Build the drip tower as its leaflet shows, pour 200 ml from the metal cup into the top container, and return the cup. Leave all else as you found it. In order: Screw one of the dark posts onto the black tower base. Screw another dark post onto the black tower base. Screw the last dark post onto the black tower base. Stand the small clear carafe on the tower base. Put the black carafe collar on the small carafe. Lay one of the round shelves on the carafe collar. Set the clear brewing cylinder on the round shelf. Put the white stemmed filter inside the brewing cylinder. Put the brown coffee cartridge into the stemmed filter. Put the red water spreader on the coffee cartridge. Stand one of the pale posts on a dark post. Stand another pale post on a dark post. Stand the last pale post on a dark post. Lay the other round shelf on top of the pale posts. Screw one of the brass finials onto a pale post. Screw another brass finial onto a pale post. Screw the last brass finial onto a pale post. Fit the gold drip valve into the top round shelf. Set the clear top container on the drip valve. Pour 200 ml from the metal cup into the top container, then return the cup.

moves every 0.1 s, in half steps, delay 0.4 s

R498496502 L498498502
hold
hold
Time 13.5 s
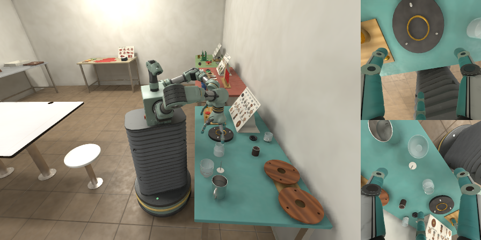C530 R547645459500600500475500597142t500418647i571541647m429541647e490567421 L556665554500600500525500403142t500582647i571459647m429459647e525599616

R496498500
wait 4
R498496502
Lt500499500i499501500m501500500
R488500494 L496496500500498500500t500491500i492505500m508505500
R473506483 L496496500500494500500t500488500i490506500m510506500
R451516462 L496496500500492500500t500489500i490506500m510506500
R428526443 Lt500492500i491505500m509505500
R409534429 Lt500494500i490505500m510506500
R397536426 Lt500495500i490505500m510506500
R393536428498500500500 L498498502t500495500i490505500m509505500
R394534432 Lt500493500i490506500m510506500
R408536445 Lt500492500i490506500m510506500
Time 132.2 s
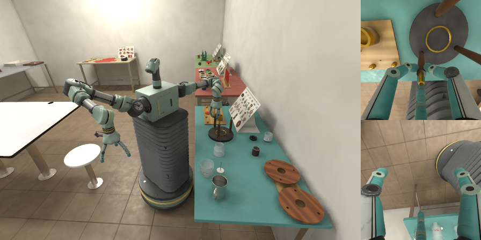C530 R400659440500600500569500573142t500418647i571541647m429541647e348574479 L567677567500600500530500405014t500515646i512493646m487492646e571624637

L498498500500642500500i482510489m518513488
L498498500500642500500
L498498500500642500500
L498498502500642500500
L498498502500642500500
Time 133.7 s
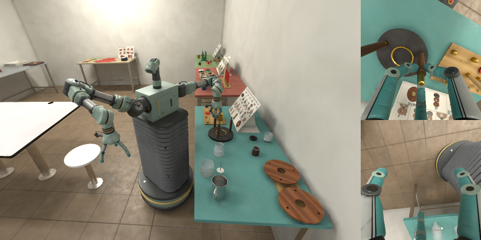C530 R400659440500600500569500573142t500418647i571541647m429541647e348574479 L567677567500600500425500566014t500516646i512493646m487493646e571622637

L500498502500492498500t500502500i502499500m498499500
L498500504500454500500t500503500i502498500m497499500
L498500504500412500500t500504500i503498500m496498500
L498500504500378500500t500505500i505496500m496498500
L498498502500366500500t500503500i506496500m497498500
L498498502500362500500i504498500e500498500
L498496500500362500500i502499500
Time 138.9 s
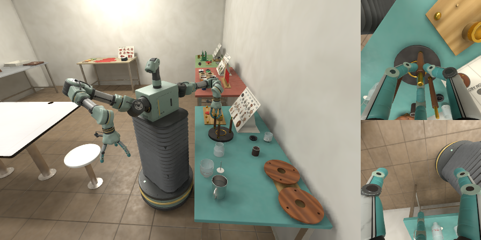C530 R400659440500600500569500573142t500418647i571541647m429541647e348574479 L567678567500600500530500595014t500514646i513492646m486492646e571626637

L498498502500640500500
L498498502500640500500
Re500500500 L498498502500638500500e500490500
L498498502500638500500
L498498502500638500500
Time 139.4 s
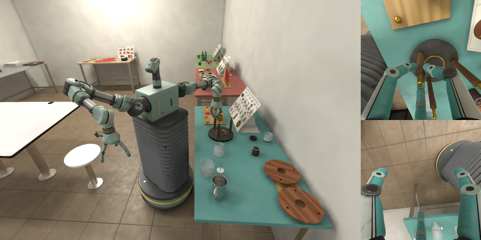C530 R401659440500600500569500573142t500418647i571541647m429541647e348574479 L567678567500600500599500517014t500514646i513492646m486492646e571625637

L498498502500638500500
L498498502500638500500
L498498502500638500500
L498498502500638500500
L498498502500638500500
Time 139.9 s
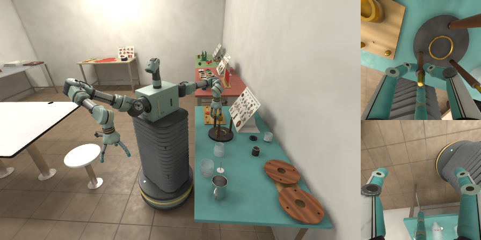C530 R400659440500600500569500573142t500418647i571541647m429541647e348574479 L567678567500600500574500433014t500514646i513492646m486492646e571624637

L498498502500638500500
L500498504500640500500
L500498504500640500500
L500498504500638500500
L500498502500638500500
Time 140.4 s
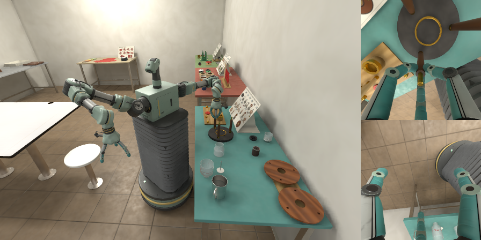C530 R400659440500600500569500573142t500418647i571541647m429541647e348574479 L567678567500600500475500403014t500514646i513492646m486492646e571623637

Re500500500 L500498502500638500500e500490500
L500498502500638498500
L500498502500638498500
L500498502500632500500
L500498502500594500500t500485492i482512488m519511488
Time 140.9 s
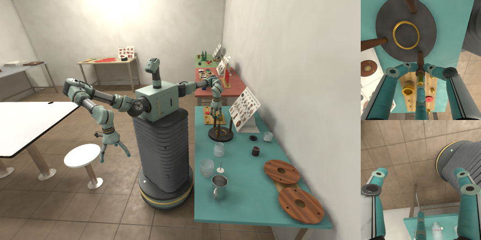C530 R400659440500600500569500573142t500418647i571541647m429541647e348574479 L567678567500600500405500469014t500514646i513492646m486492646e571623637

L500498502500552500500
hold
hold
hold
hold
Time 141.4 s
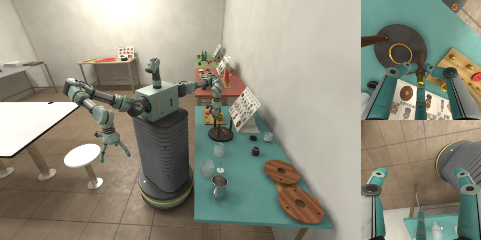C530 R400659440500600500569500573142t500418647i571541647m429541647e348574479 L567678567500600500419500559014t500514646i513492646m486492646e571622637

Lt500492497i490506495m510506495
L500498500500498500500t500499500i499500500m501500500
Lt500502500i501499500m499499500
L500500500500490500500t500503500i502499500m498499500
L500500502500454500500t500503499i503498499m497498499
L500500500500412500500t500506500i505497500m495497500
L500498500500380500500t500506499
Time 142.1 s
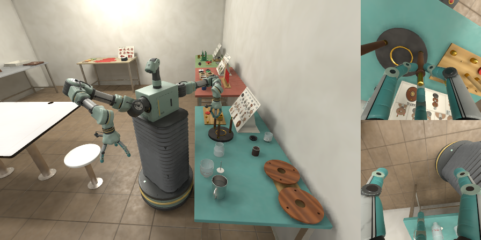C530 R400659440500600500569500573142t500418647i571541647m429541647e348574479 L567678567500600500424500565016t500515647i514492647m486492646e571621637

L500498500500366500500t500504500
L500496502500364500500
L498498502500362500500
L498498502500362498500
L498498502500362498500
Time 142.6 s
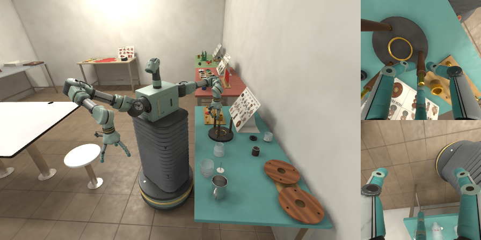C530 R400659440500600500569500573142t500418647i571541647m429541647e348574479 L567678567500600500402500521028t500522646i519489646m481489646e571622637

Re500500500 L500498502500362498500e500498500
L500498502498362500500
L498498500498362500500
L498498500498362500500
L498498500500362500500
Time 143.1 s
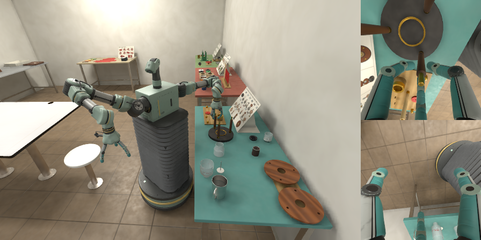C530 R400659440500600500569500573142t500418647i571541647m429541647e348574479 L567678567500600500429500430030t500523647i520488647m480488646e572623637

L500498502500362500500
L498498502500362500500
L498498502500362500500
L498498502500362500500
L498498500500362500500
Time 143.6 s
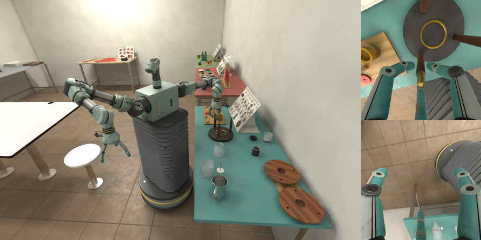C530 R400659440500600500569500573142t500418647i571541647m429541647e349574479 L567678567500600500521500402030t500523647i520488647m480488646e571623637

L500498500500362500500
L500498500500362500500e502500500
L500498502500362500500
L498498502500362500500
L498498502500362500500
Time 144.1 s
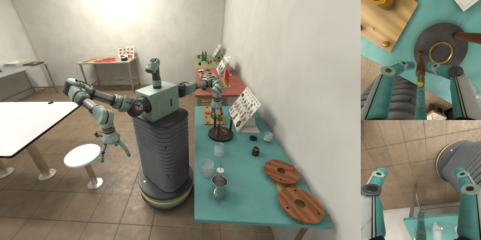C530 R400659440500600500569500573142t500418647i571541647m429541647e349574479 L567678567500600500593500464030t500523647i520488647m480488646e571625637

L498498502500364500500
L498498502500364500500
L498498502500362500500
L498498500500362500500
L500496500500368500500t500496500i497502500m503502500e502500500
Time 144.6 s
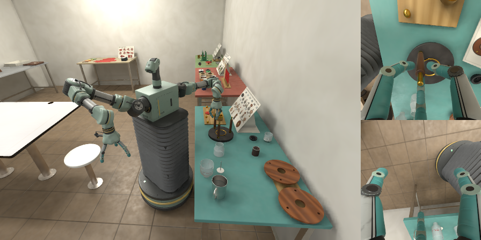C530 R400659440500600500569500573142t500418647i571541647m429541647e348573479 L567678567500600500581500559030t500523647i520488647m480488646e571625637

L500498500500406500500t500495500i496503500m504502500
L500498502500448500500t500495500m504502500
L498498502t500495500i496503500m504502500
Lt500495500i495502500m504502500
Lt500500499i495502500m504503500
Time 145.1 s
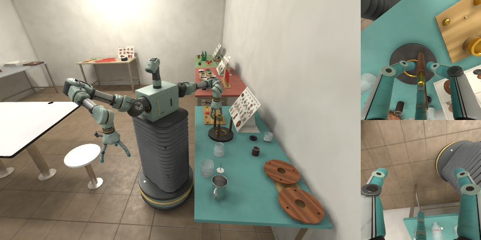C530 R400659440500600500569500573142t500418647i571541647m429541647e348573479 L567678567500600500505500600029t500522647i519489647m480488646e572627636

Lt500501500i500500499m504503500
Li500500499m502501500
Lt500492497i491505495m507504496
L498498502500524500500t500487495i485508493m512506493
L498498502500566500500t500486494i484509492m513507492
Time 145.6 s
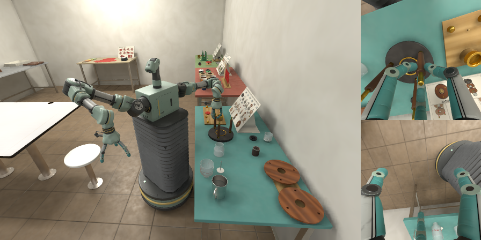C530 R400659440500600500569500573142t500418647i571541647m429541647e348573479 L567678567500600500482500598018t500517647i515491647m486492647e572626636

L498498502498606500500i486510492m513507492
L498498502498630500500
L498498502500636500500t500487494i485511491m514508491
L498498502500638498500t500486493i483512490m516509490
L498498502500638498500t500484492i482513488m518510488
L500498502500640500500i481514488m519510488
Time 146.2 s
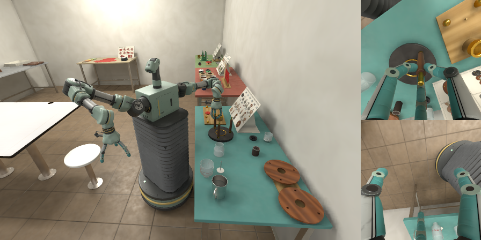C530 R400659440500600500569500573142t500418647i571541647m429541647e348573479 L567678567500600500512500599014t500516646i513491646m487493646e572626636

L500498502500640500500
L500498502500638500500
L500498502500638500500
L500498502500638500500
L500498502500638500500
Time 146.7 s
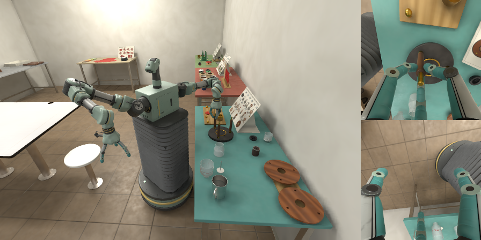C530 R400659440500600500569500573142t500418647i571541647m429541647e348573479 L567678567500600500589500545014t500515646i513491646m487493646e571625637

L500498502500638500500
L500498502498638500500
Re500500500 L500498502498640500500e500488502
L500498502498640500500i482515488
L500498500500638498500
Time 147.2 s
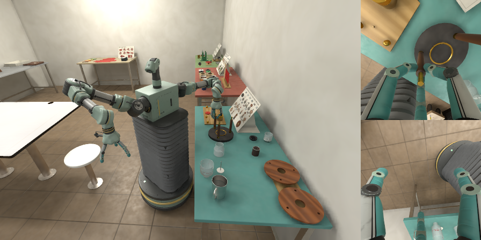C530 R400659440500600500569500573142t500418647i571541647m429541647e348573479 L567678567500600500586500449014t500515646i513491646m487493646e571625637

L500498500500638500500
L500498500500638500500
L500498500500640500500
L500498500500640500500
L500498500500638500500
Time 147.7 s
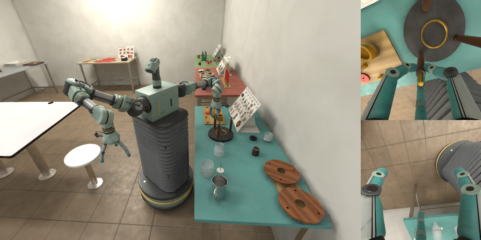C530 R400659440500600500569500573142t500418647i571541647m429541647e349573479 L567678567500600500503500400014t500515646i513492646m487493646e571623637

L500498500500638500500
L500498500500638500500
L500498500500640500500
L500498500500638500500
L498498500500638500500
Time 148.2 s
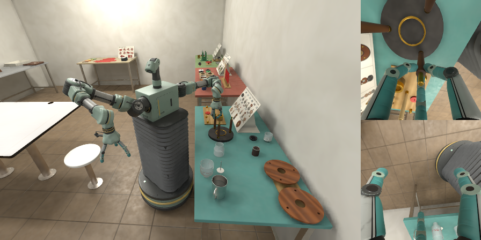C530 R400659440500600500569500573142t500418647i571541647m429541647e349573479 L567678567500600500418500443014t500515646i513492646m487493646e571623637

L498498500500614500500
L498498500500572500500i483516488m520509488
L498498500500532500500
hold
hold
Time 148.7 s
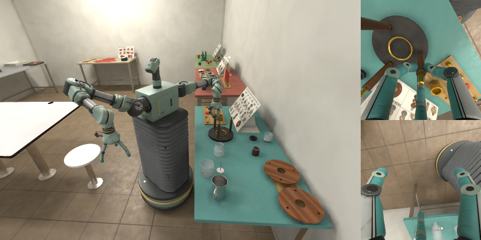C530 R400659440500600500569500573142t500418647i571541647m429541647e349573479 L567678567500600500408500538014t500515646i513492646m487493646e571622637

hold
Lt500488494i486511491m515507491
Lt500496498i495504497m505503497
L498498500500498500500t500501500i501500500m499500500
L498498500500490500500t500502500i502499500m498499500
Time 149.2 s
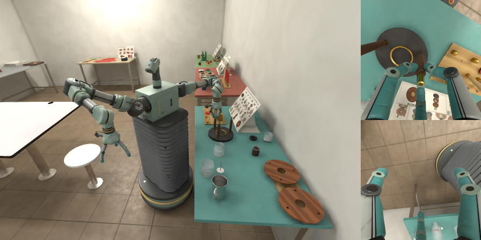C530 R401659440500600500569500573142t500418647i571541647m429541647e349573479 L567678567500600500424500565014t500516646i513492646m488493646e571622637

L498498502500454500500t500503500i503499500m498498500
Re500500500 L498498502500412500500t500504500i504498500m497498500e500496500
L498498502500380500500t500505500i505497500m495497500
L498498502500366500500
L498498502500362500500
L500498500500362500500
L500498500500362500500
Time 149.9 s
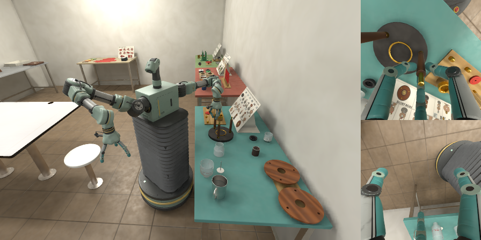C530 R400659440500600500569500573142t500418647i571541647m429541647e349573479 L567678567500600500408500540023t500520647i517490647m484491646e571622637

L500498500500362498500
L498498502500362498500
L498498502500362498500
L498498502498362500500
L498498502498362500500
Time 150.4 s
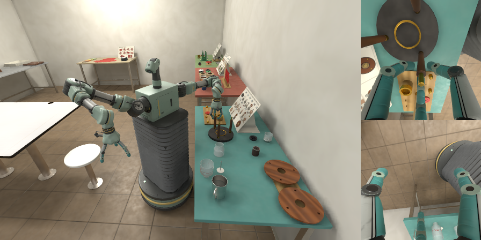C530 R400659440500600500569500573142t500418647i571541647m429541647e349573479 L567678567500600500416500446030t500523647i520488647m480489646e571623637

L498498502498362500500e500498502
Re498506498 L498498502500362500500
L498498502500362500500
L500498500500362500500
L500498500500362500500
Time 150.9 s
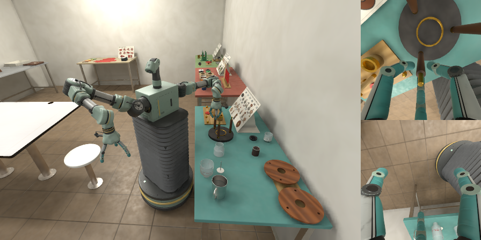C530 R400659440500600500569500573142t500418647i571541647m429541647e349573479 L567678567500600500490500400030t500523647i520488647m480489646e571624637

L500498500500362500500
L498498502500362500500
L498498502500362500500e502500500
L498498502500362500500
L498498502500362500500
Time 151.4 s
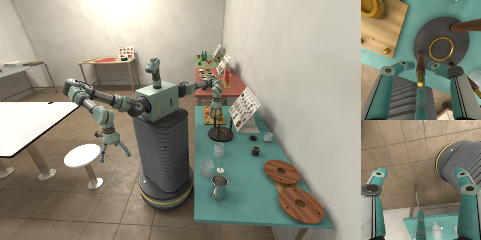C530 R400659440500600500569500573142t500418647i571541647m429541647e348574479 L567678567500600500584500446030t500523647i520488647m480489646e571625637

L498498500500362500500
L500498500500362500500
L500498500500362500500
L500498502500362500500
L498498502500362500500
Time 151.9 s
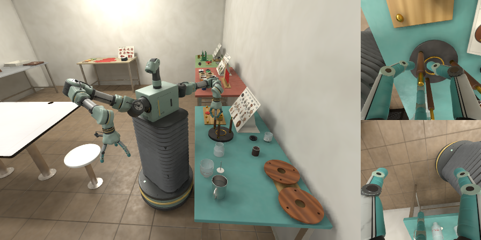C530 R400659440500600500569500573142t500418647i571541647m429541647e348574479 L567678567500600500591500541030t500523647i520488647m480489646e571625637

L498496502500368500500t500495500i496502500m503502500e502496500
L498496502500406500500m504502500
L498498502500448500500t500495500i496503500m504502500
Lt500495500i496503500m504502500
Lt500495500i496503500m504502500
